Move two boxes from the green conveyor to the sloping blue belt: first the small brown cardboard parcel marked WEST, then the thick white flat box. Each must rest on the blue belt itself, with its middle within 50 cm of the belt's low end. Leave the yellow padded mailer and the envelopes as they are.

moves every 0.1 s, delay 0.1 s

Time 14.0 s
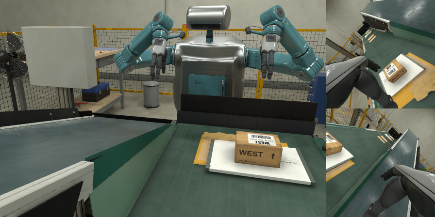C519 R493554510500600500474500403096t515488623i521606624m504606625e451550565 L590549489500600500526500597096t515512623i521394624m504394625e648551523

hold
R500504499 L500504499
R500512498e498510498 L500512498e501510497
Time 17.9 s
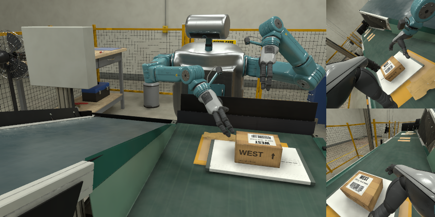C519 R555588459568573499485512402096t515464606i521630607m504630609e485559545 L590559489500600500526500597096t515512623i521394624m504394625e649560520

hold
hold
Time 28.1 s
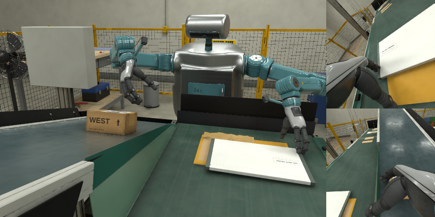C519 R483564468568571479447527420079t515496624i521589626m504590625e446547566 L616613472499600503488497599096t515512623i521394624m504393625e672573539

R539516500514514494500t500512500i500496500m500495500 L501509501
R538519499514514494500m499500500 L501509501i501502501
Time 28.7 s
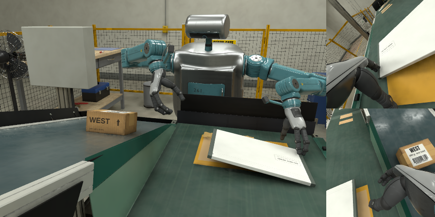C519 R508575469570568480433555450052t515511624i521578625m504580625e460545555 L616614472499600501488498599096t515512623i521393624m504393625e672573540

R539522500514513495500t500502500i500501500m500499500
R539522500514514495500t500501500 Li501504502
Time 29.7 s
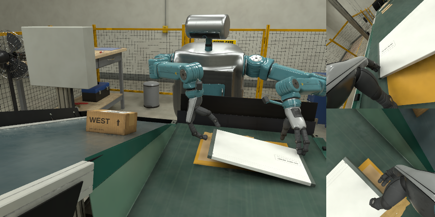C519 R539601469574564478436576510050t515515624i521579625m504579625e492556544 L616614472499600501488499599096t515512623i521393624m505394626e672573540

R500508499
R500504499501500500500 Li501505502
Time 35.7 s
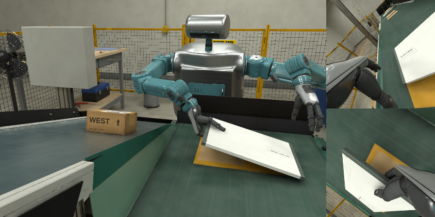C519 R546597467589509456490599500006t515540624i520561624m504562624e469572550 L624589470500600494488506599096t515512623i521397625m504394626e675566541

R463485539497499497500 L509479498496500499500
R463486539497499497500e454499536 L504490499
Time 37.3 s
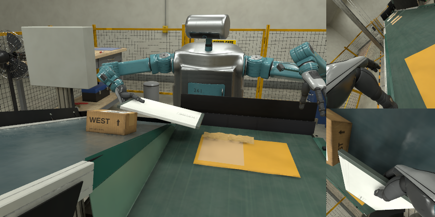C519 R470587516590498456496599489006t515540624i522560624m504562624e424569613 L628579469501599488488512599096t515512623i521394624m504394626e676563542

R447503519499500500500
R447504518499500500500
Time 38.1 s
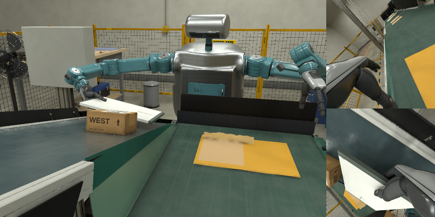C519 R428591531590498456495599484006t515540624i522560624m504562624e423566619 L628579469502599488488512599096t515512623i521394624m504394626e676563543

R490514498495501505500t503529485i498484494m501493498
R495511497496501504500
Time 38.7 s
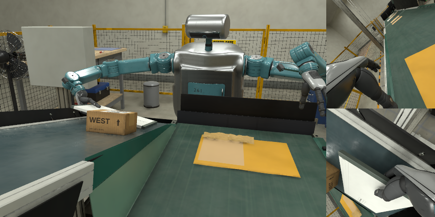C519 R422598530589501455487596477006t515540624i521561625m504562624e424568619 L628579469502599488488512599096t515512623i521394624m504394626e676563543

hold
hold
hold
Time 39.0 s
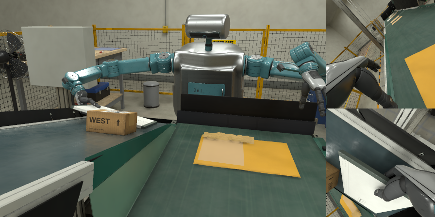C519 R422598530589502455487596477006t515540624i521561625m504562624e424568619 L628579469502599488488512599096t515512623i521394624m504394626e676563543

hold
R500499501
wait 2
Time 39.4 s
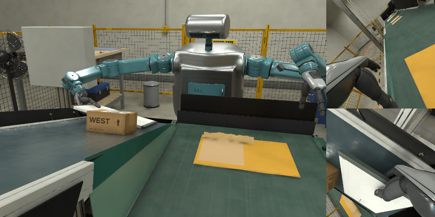C519 R422598531589502455486596477006t515540624i521561625m504562624e424568619 L628579469502599488488512599096t515512623i521394624m504394626e676563543

hold
Rt502515494i499491497m500496499
Rt501500500i500499500m500499500
Rt500499500i500501500m500501500
Rt500499500i500502500m500502500
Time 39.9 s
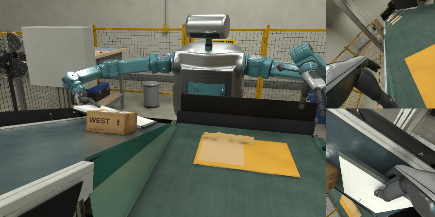C519 R422598531589502455487596477008t515539624i521561625m504562624e424568619 L628579469502599488488512599096t515512623i521394624m504394626e676563543

Rt500499499i500502500m500503500
Rt500498500i500503500m500503500
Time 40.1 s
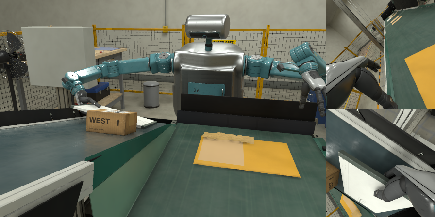C519 R422598531589501455487596477011t515538624i521563625m504564624e424568619 L628579469502599488488512599096t515512623i521394624m504394626e676563543

Rt500497500i500504500m500504500
Rm500502500
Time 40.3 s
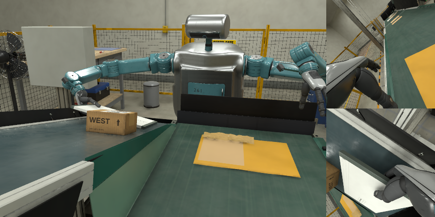C519 R422598531589501455487596477013t515537624i521565625m504566625e424568619 L628579469502599488488512599096t515512623i521394624m504394626e676563543

Ri500502500m500501500
hold
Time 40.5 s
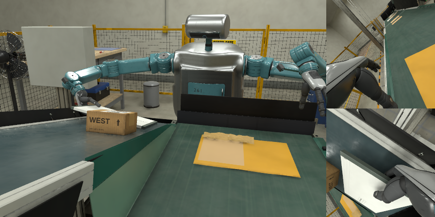C519 R422598531589501455487596477018t515535624i521567625m504568625e424568619 L628579469502599488488512599096t515512623i521394624m504394626e676563543

R500500500501500502500t500490500i500506500m500506500
R500500500502501505500t500484500i500511500m500514500
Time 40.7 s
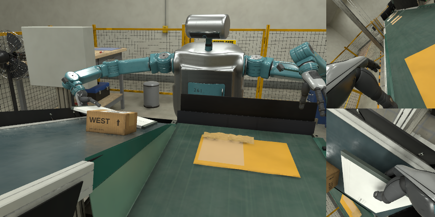C519 R422598531589502455487596477019t515534624i521568625m504569625e424568619 L628579469502599488488512599096t515512623i521394624m504394626e676563543

R500500500504503508500t500480500i500515500m500517500
R500501500506504512500t500484500i500516500m500521499
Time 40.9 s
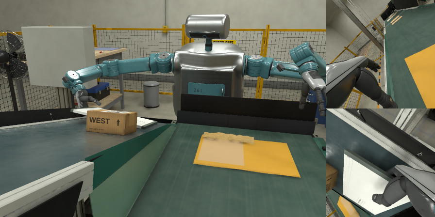C519 R422598531589506454482596479038t515524624i521577625m504577625e423567620 L628579469502599488488512599096t515512623i521394624m504394626e676563543

R499503500508505515500i500513500m500518499
R498504500508505516500i500509499m500515498
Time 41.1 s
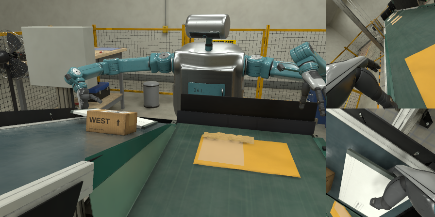C519 R422598531586517452472595484058t515514624i521587625m504587625e423566622 L628579469502599488488512598096t515512623i521394624m504394626e676563543

R497505500508505516500
R496505500508505515500i500501500m500512499
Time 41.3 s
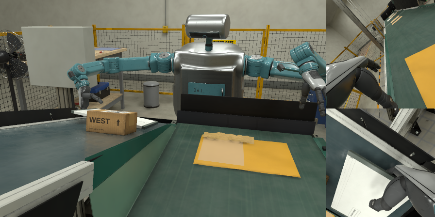C519 R422599530581530450461592491064t515511624i521592625m504587624e423564623 L628579469502599488488512598096t515512623i521394624m504394626e676563543

R495505501508505515500i500499501m500512500
R494506502507504515500i500497501
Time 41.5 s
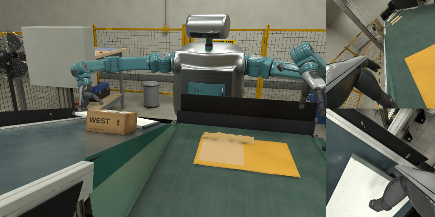C519 R421600530576541449451587498065t515511624i521593625m504588624e423563624 L628579469501599488488512598096t515512623i521394624m504394626e676563543

R493506502507504514500i500496500
R492505502507504513500t501499500i500497500m500511500
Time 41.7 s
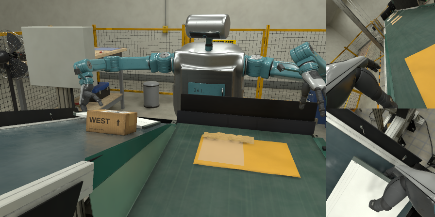C519 R420601531569551449442581503064t515511624i521591625m504589624e423563624 L628579469502599488488512599096t515512623i521394624m504394626e676563543

R492504502506504512500i500497500m500510500
R493504503505503510500
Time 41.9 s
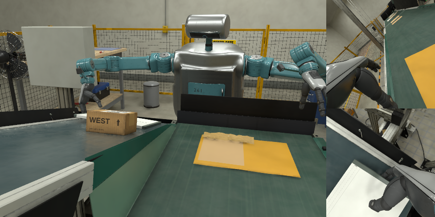C519 R418601531562560450435575509065t515510624i521590625m504591625e423562624 L628579469502599488488512599096t515512623i521394624m504394626e676563543

R492503504504502508500i501497500m500507500
R491503504504502507500m500506501
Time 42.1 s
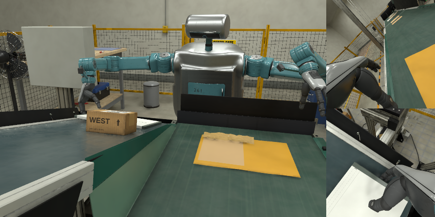C519 R416602532557566451430570513065t515510624i521589625m504592625e423562623 L628579469502599488488512599096t515512623i521394624m504394626e676563543

R489501505503502506500m500504501
R487497506502501504500
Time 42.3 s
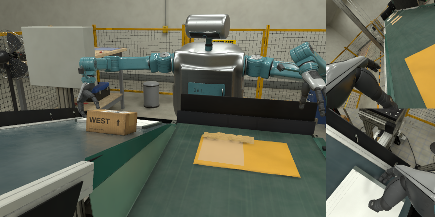C519 R414602533553570452427566516065t515510624i522587625m504593625e423562623 L628579469502599488488512599096t515512623i521394624m504394626e676563543

R487487507502501504500i499498500m500501500
R490472505503502505500i499497500m500496500
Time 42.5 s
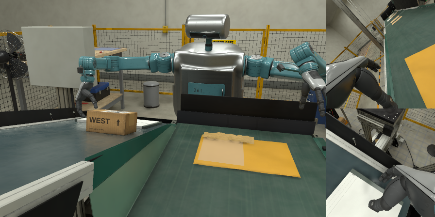C519 R411601535550572452425564518066t515510624i522587625m504595626e423562624 L628579469502599488488512599096t515512623i521394624m504394626e676563543

R495458502503502507500m500491500
R500450499504502508500m500491500
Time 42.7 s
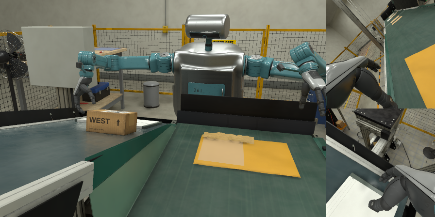C519 R409594535546575453423560520064t515510624i521585625m504593625e423561623 L628579469502599488488512598096t515512623i521394624m504394626e676563543

R502453498504503508500m500492500e500492477
R503462497504502507500e501492480
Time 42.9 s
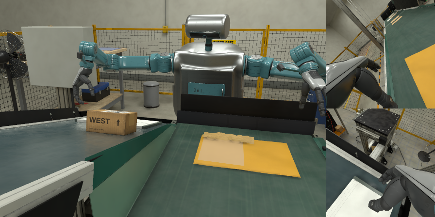C519 R409584535541579455420555523060t515510624i521584625m504586625e423561619 L628579469502599488488512598096t515512623i521394624m504394626e676563542

R502476498503501504500
R501490499
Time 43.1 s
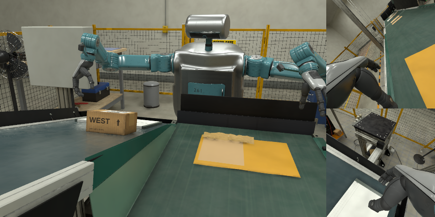C519 R409577535537582456417550525059t515510624i521584625m504584626e423559615 L628579469502599488488512598096t515512623i521394624m504394626e676563542

hold
hold
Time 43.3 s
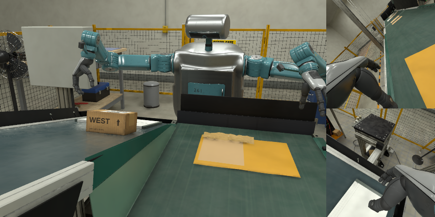C519 R409575535536583457417550526059t515510624i521584625m504583626e423558613 L628579469502599488488512599096t515512623i521394624m504394626e676563542

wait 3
R499501500
hold
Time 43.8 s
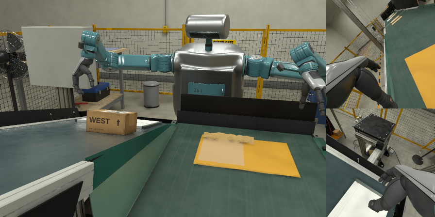C519 R409575535536582457417550526059t515510624i521584625m504583626e423558613 L628579469502599488488512599096t515512623i521394624m504394626e676563542

hold
hold
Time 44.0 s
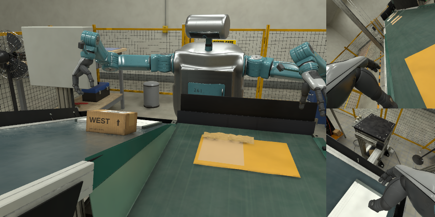C519 R409576535536582457417550526059t515510624i521584625m504583626e423558613 L628579469502599488488512599096t515512623i521394624m504394626e676563542

hold
hold
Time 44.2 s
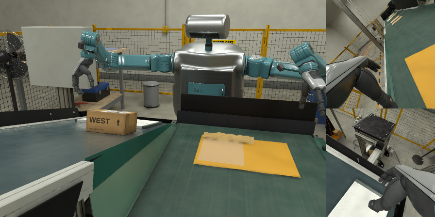C519 R409576535536582457417550526059t515510624i521584625m504583626e423558613 L628579469502599488488512599096t515512623i521394624m504394626e676563542

hold
hold
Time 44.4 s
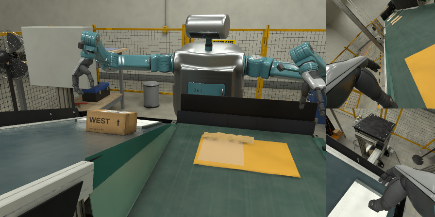C519 R409576535536582457417550526059t515510624i521584625m504583626e423558613 L628579469502599488488512599096t515512623i521394624m504394626e676563542

hold
hold
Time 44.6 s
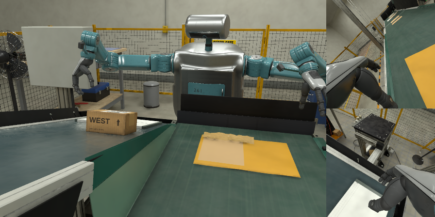C519 R409576535536582457417550526059t515510624i521584625m504583626e423558613 L628579469502599488488512599096t515512623i521394624m504394626e676563542

done
